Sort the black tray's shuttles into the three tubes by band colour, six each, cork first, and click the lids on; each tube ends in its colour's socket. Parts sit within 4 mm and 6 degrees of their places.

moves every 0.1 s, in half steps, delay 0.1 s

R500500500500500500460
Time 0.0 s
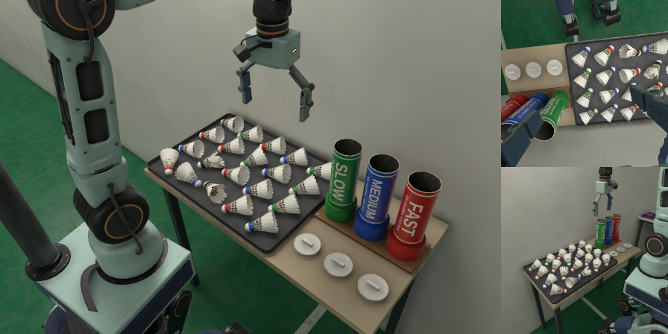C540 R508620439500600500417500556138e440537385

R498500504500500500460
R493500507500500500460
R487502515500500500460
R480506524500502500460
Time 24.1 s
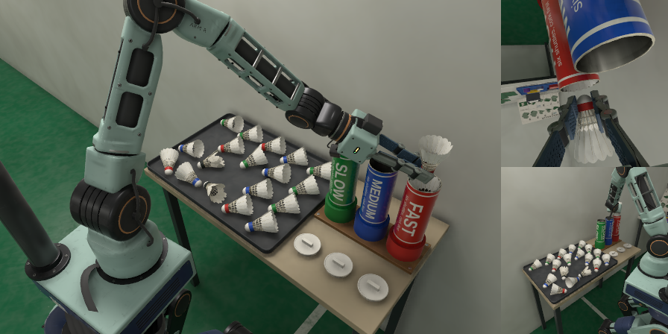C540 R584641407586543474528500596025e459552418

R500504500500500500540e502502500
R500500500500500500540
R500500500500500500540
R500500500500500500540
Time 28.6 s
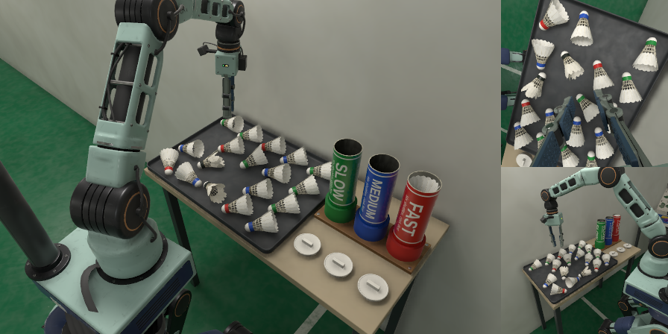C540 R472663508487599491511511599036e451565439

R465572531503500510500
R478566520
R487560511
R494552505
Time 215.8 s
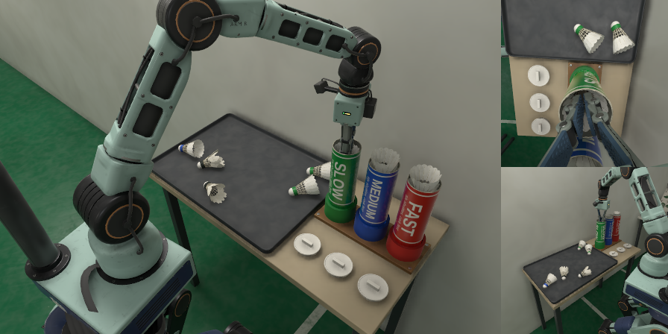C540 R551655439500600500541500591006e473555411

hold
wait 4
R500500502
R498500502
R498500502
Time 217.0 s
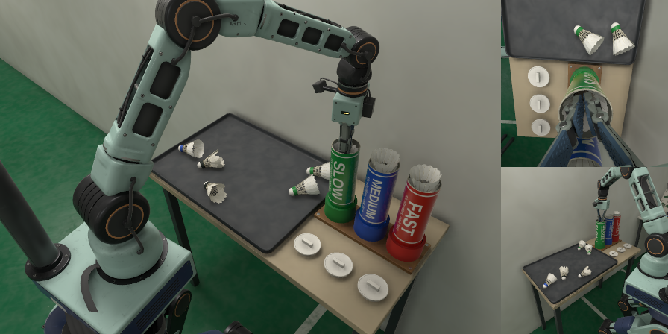C540 R551655440500600500541500591006e473555411

R498500504
hold
hold
hold
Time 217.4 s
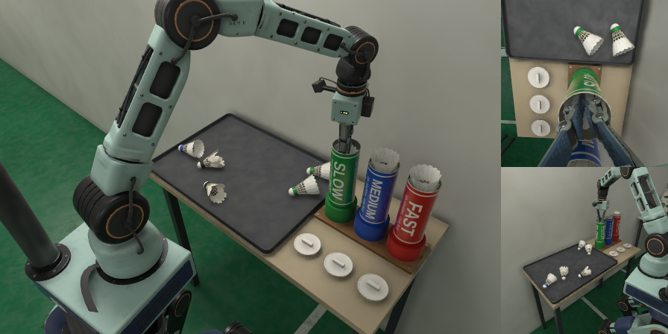C540 R550655440500600500541500591007e473555411

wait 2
R502504498
R502506496
R502508496
R502506498
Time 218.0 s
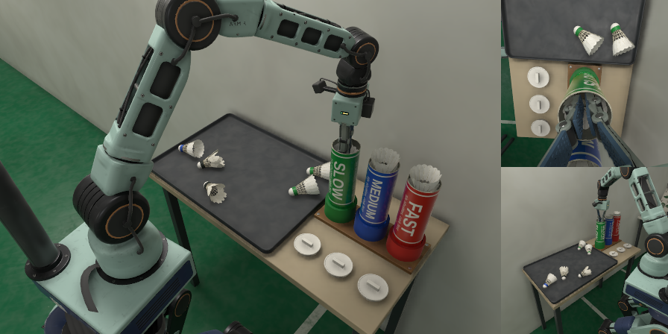C540 R551656440500600500541500591007e473555411

R502508498
R502508498
R500508496
R502508498
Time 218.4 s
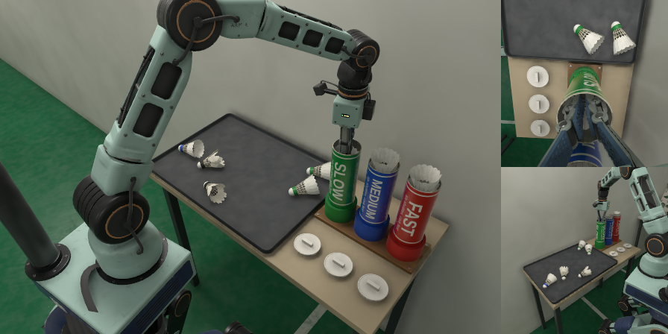C540 R551657439500600500541500591006e474556411

R502506498
R502504498
R502506498
R502506498
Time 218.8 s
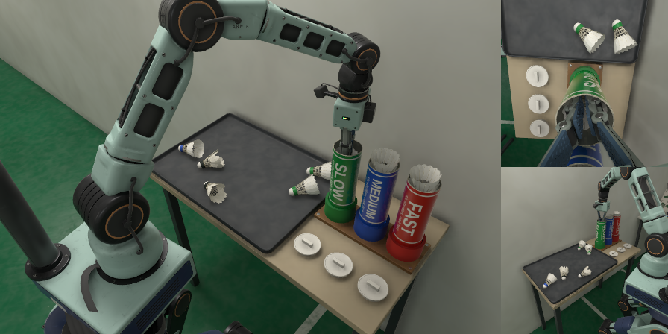C540 R551658439500600500541500591006e474556411

R500506500
R500506500
R500508500
R500506500
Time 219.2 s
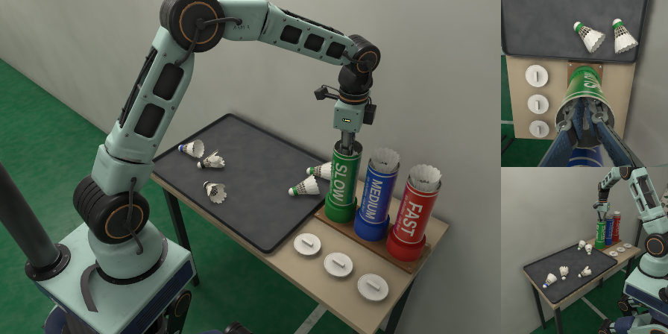C540 R552660438500600500541500591006e475557411

R500506500
R500506500
R500508500
R500506500
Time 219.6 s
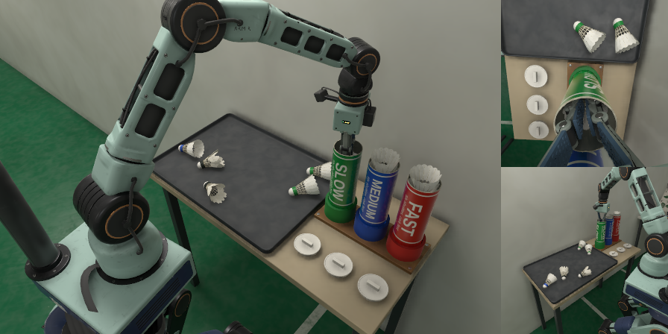C540 R552661438500600500541500591006e475557412

R500506500
R500508500
R500508500
R500508500
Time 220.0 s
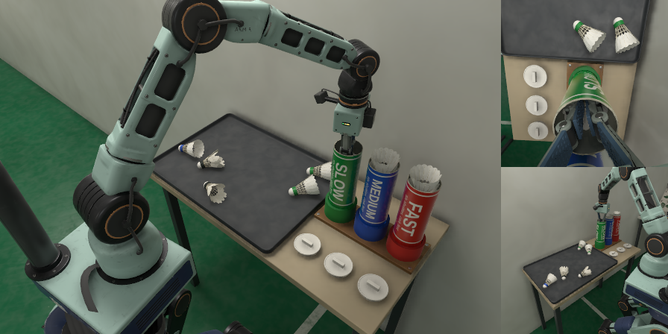C540 R552662438500600500541500591006e475557412

R500508500
R500508502
hold
hold
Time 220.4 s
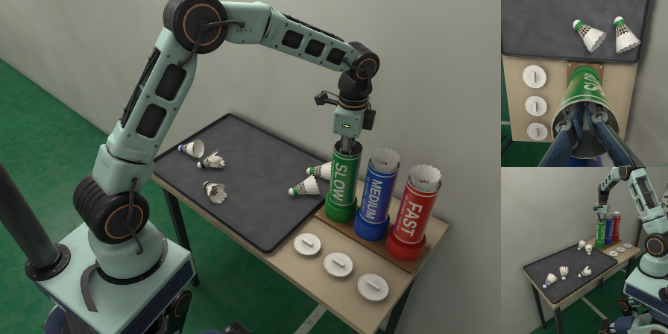C540 R552663438500600500541500591006e476558412

hold
hold
R500500500500500502495
hold
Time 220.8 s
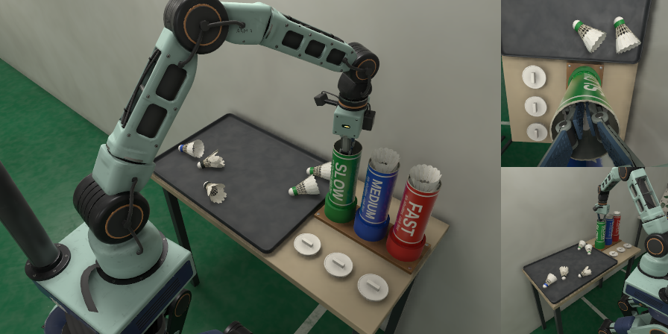C540 R552663439500600500541500591005e476558412

hold
hold
R500498498
R500496498
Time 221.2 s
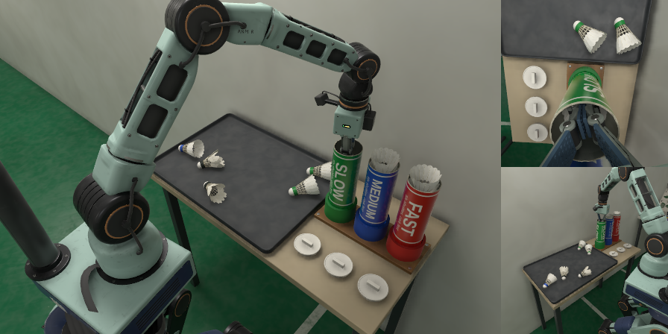C540 R552663439499600500541500591000e476558412

R500492500
R500490500
R500486500
R500484500
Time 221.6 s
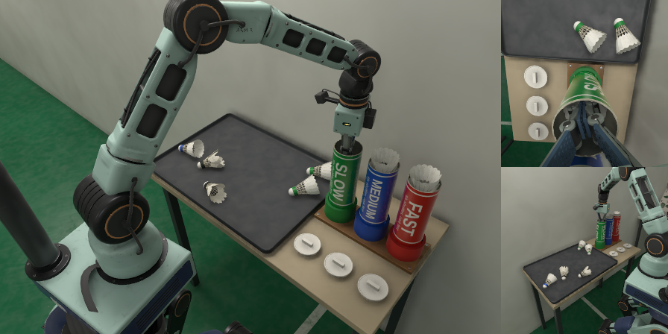C540 R552661438499600500541500591000e475557412

R500482502
R500480500
R500482500
R500490500
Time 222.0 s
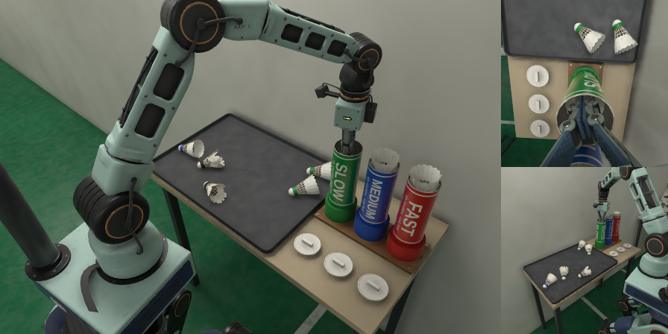C540 R552657438500600500541500591000e474556411

hold
hold
R500496500
R500488500
R500476500
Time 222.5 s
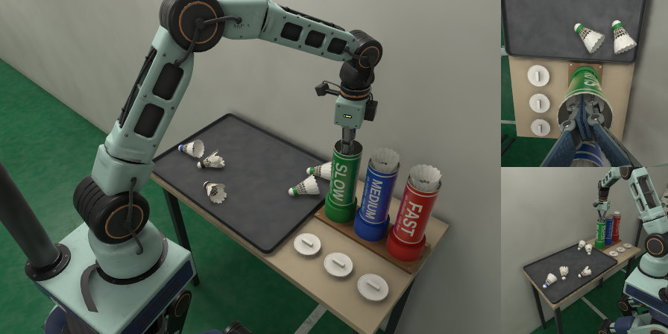C540 R552656438499600500541500591000e474556411

R500468500
R500460500
R500452500
R500448500
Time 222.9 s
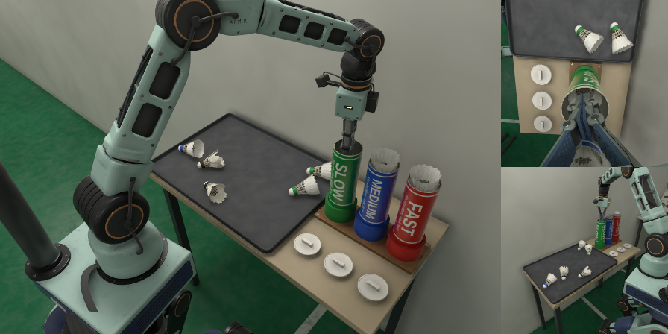C540 R552649438500600500541500591000e472554409

R500450500
R498452502
R492452505500498500500
R475460516500494502500
